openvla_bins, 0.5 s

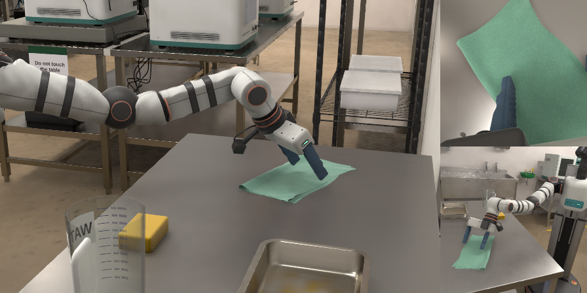R 166 28 1402, 49 68 54, 49 30 -82, 87. Camera 523, 0 -94 -33

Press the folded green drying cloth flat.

128 133 128 130 130 130 231
